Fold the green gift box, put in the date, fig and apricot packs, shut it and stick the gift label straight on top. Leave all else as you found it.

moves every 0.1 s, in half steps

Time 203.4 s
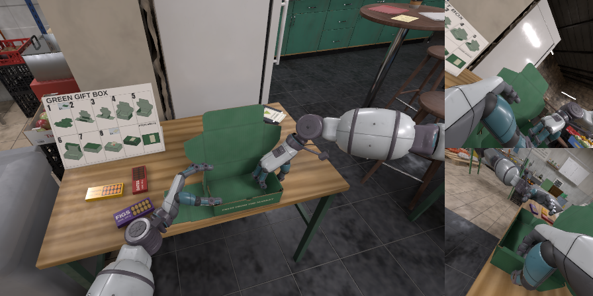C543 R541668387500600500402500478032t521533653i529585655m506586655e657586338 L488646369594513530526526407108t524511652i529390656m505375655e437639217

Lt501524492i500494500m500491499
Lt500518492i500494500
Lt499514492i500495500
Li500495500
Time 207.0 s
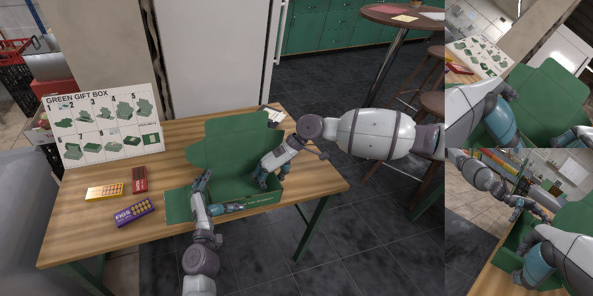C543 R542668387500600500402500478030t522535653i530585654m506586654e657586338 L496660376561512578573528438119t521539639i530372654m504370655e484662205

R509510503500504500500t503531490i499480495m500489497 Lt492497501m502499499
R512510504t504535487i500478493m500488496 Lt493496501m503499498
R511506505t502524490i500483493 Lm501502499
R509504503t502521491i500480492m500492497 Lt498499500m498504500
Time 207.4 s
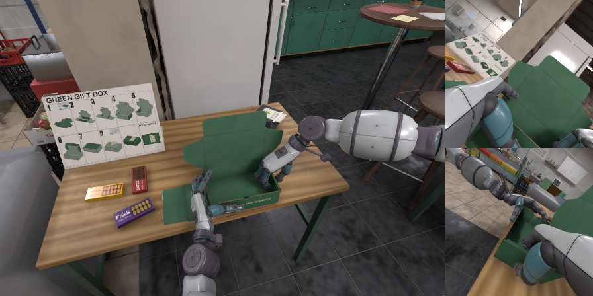C543 R544670388500600500402500480004t523552649i530576652m506577652e658586337 L496661376561513578574527438119t514535641i530372654m509368653e484662205

R508504502m500491497 Lt503502500m495505502
Rt502521491i500479492m501490497 Lt505502500m492506503
Rt502522490i499478492m501490497 Lt502502499m490505503
Rt502523490m501489497 Lt495502497m490504502
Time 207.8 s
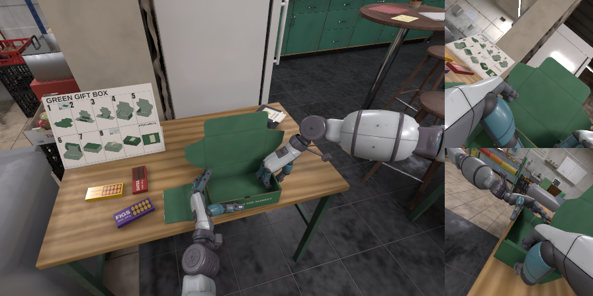C543 R544669388499600500402500480003t523551649i530575653m506576653e659586336 L496660376561512578573528438119t517537640i530372654m504371656e484662205

Lt494502497m492502501
Lt500501499m495501499
L501510502t506501500m498500497
Lt506499502m500499496
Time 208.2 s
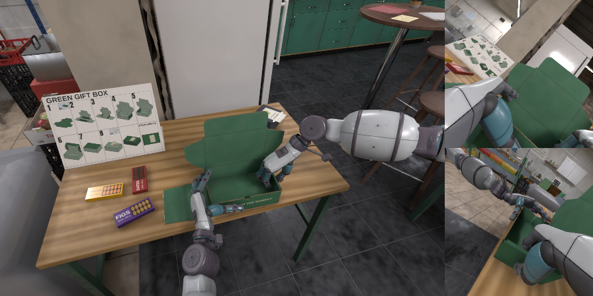C543 R544669388499600500402499480003t522551650i529574653m506575653e659586336 L496661376561513578573528438119t517538639i530372654m504369654e485662205

Lt504498502m502500497
Rt502523490m500489495 Lt501499501m503501499
Lt501501500m502503502
R506504501 Lt501501500m500505505
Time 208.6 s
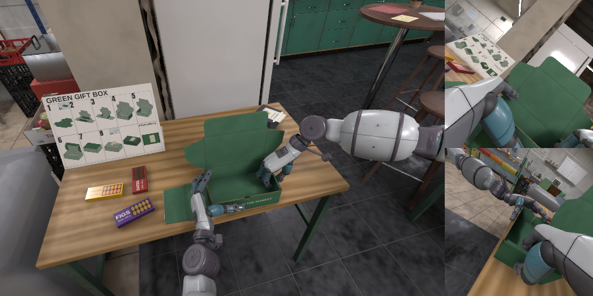C543 R544669388499600500402499480003t522551650i529574653m506575653e659586336 L496661376561513578573527438119t519537641i530372654m509369653e484662205

R506504501498500501500 Lm497508505
R506502501498500504500 Lt501501499m494508505
R506500501499500506500 Lm492504502
R504500502500500507500 Lm490500500
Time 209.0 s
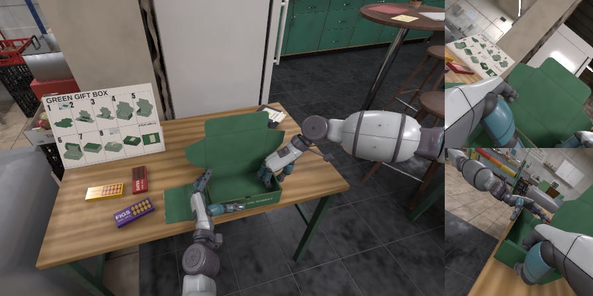C543 R545669388496600499402496479003t522551650i529574653m506575653e660587336 L496660376561512578573528438119t521538640i530372654m506374658e484662205

R503498501499500506500 Lm490496496
R503500501498500504500t501522490m501489494 Lm491492494
Lm494492494
Lm498495495
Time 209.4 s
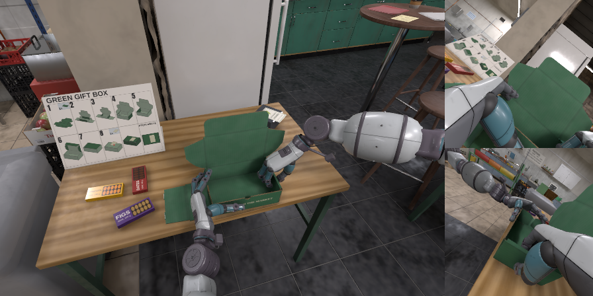C543 R545669388494600499402494479003t522551650i529574653m506575653e660588335 L496661376561513578573528438119t521538640i530372654m502363651e485662205

Lm502503499
Lt498500500m505511504
R501500502499500503500 Lt496500500m506509506
R500500500498502508500 Lt496499500m505508505
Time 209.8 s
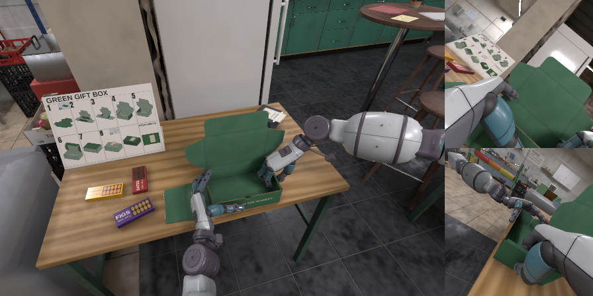C543 R545669388493600498402492480003t522551650i529574653m506575653e661588335 L496661376561513578574527438119t518538640i530372654m510370654e484662205

R497500499499504513500e512508489 Lt499500500m501509505
R497500499497504514500 Lt503500500m496506504
R500498500498502516500t501521491m500488494 Lt500499501m490502502
R502502499497500514500 Lt501500500m489495498
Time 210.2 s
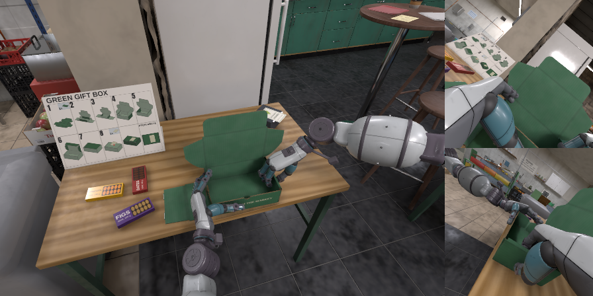C543 R544669387483599497403483482003t521551650i529574653m506575653e663591332 L496661376561512578573527438119t518537641i530372654m507374658e484662205

R503500501498500511500 Lt502501500m489492494
R502500503498500508500 Lt501501499m489492494
R501502502499500506500 Lt501501499m492493493
Lm497499496
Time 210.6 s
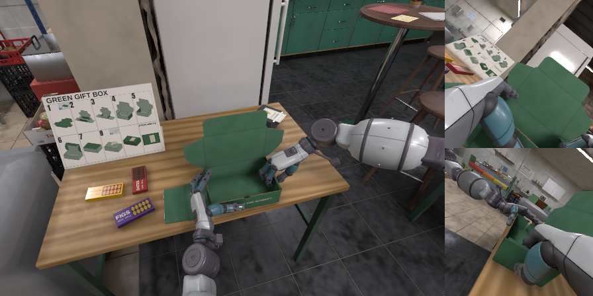C543 R544669388479598496404478482003t521551650i529574653m506575653e664593331 L496660376561513578573528438119t520537640i530372654m501362650e485662205

Rt501520492m501487493 Lt501501500m502506501
Lm506511505
Lm507508506
Lm505508505
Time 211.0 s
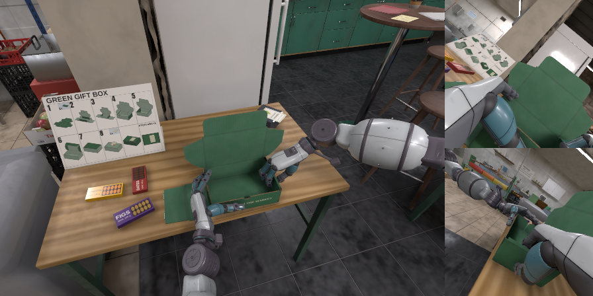C543 R544669388479598496404478482003t521551650i529574653m506575653e664593331 L496661376561513578574527438119t521537641i530372654m510371654e484662205

Lm501509505
R498498501 Lm496506504
Rt500520492m501486492 Lm491500501
Lm489494497
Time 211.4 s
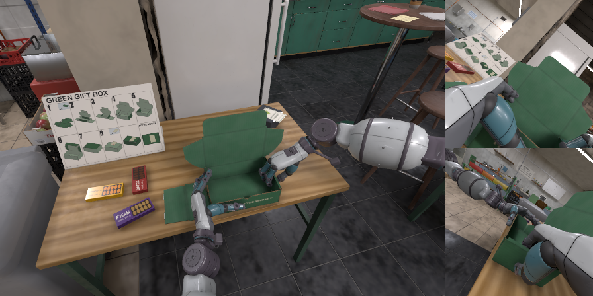C543 R544668388479598496404478482003t521551650i529574653m506575653e664593331 L496661376561512578574527438119t521537641i530372654m507373658e484662205

Lm489492494
Lm489493494
Lm492494494
Lm496500497
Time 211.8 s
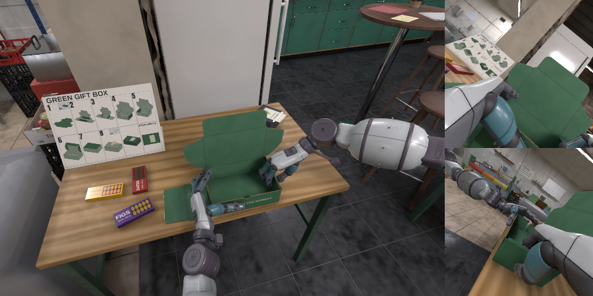C543 R544668388479598496404478482003t521551650i529574653m506575652e664593331 L496660376561513578573528438119t521537641i530372654m501362650e485662205

Lm501507502
Lm505509506
R498502501502500496500 Lm507508506
R496504501502500489500 Lm506509505
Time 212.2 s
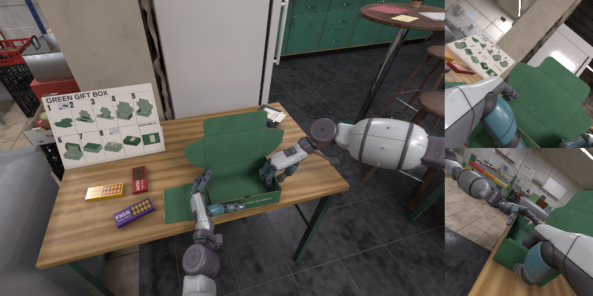C543 R544669388481598497404481482003t521551650i529573653m506575652e664593331 L496661376561513578574527438119t521537641i530372654m509371655e484662205

R493504500505500482500 Lm502508505
R493506500505500479500 Lm497505503
R494508499506500477500 Lm491499499
R494510499505500475500e475470524 Lm489493495
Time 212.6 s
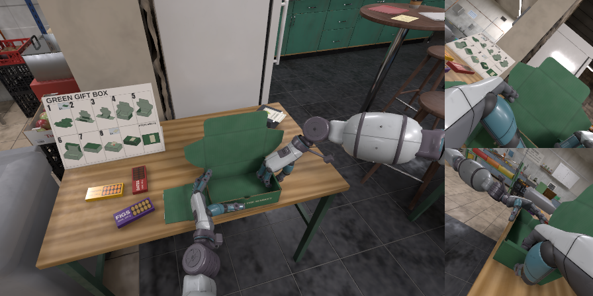C543 R544669388496600500402496481003t521550651i529572653m506574651e660588335 L496661376561512578574527438119t521537641i530372654m507373657e484662205

R494514499504500478500e475472524 Lm489492494
R496518498504500481500 Lm489493494
R496520498503500483500 Lm492496495
R497520499503500486500 Lm496502499
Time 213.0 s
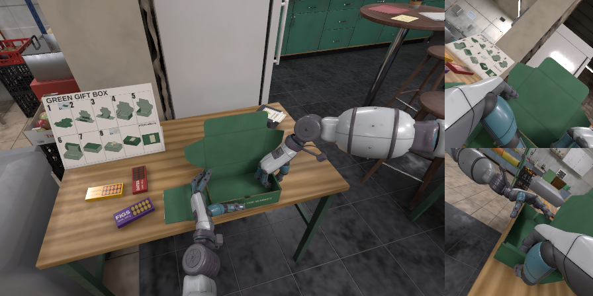C543 R543670388509600503402509482003t520548651i529571652m507572650e656583339 L496660376561512578573528438119t521537641i530372654m501363649e484662205

R500520500500500490500t501524490i501483493 Lm501509504
Lm505508506
Lm507508506
Rt505530486i499485494m500495500 Lm505509505
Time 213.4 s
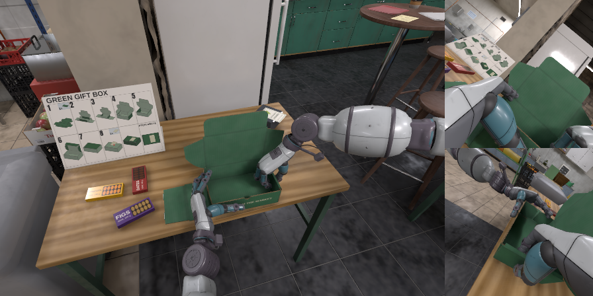C543 R543670388511599503402512482003t521547651i530570652m507572650e654582340 L496661376561513578573527438119t521537641i530372654m510371656e484662205

Lm501508504
Lm496505501
Lm491499497
Rt504527488i500485494 Lm489492494
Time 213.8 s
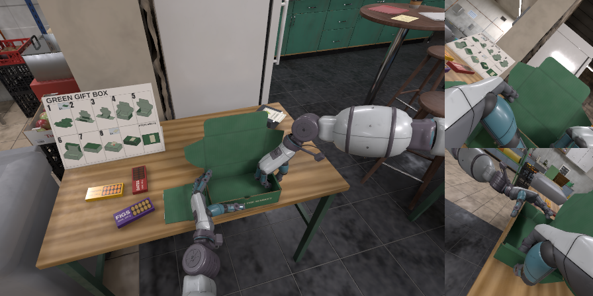C543 R543670388511599504402512482003t521548651i529571652m507573652e654582340 L496661376561512578573527438119t521537641i530372654m507373656e484662205

R503514501498498501500t502513496i500493498m500497499 Lm489492494
R503508501496498508500t500499500i499500500m500500499 Lm489492494
R503504501493500512500i500501500m500501500 Lm493496497
R503500501495500513500 Lm497502502
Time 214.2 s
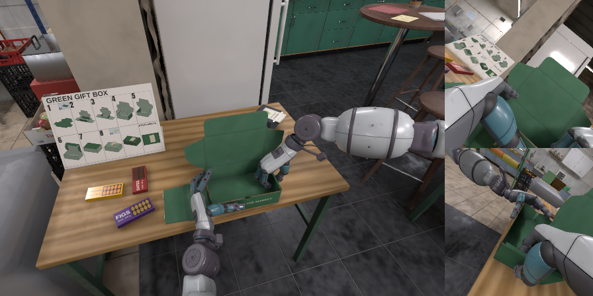C543 R543670388505600501402505481007t521545652i529572653m506573651e656584339 L496661376561513578573528438119t521537641i530372654m501362649e484662205

R500496500498500511500t500500499i500501500m500501501 Lm502508506
R497496499498500508500t500499500i500502500m500502500 Lt500503498m505508506
Rt501493500i500506500m500507500 Lt501503498m506508506
Rt501486501i501514501m500514501 Lt501503498m504511505
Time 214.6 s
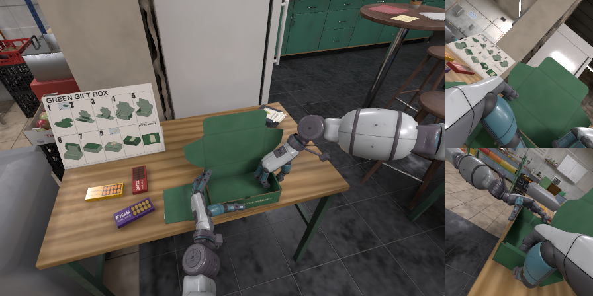C543 R542669388501600500402501481018t521541652i529578653m506579652e658585337 L496661376561513578574527438119t521539640i530372654m510370657e484662205

Rt501484501i501516501m500516502 Lt502502498m500511502
Rt500491501i501514501m499511502 Lm495506499
R500502500i500509501 Lt499500500m490494495
Ri500502501m499500501 Lt495496502m489492494
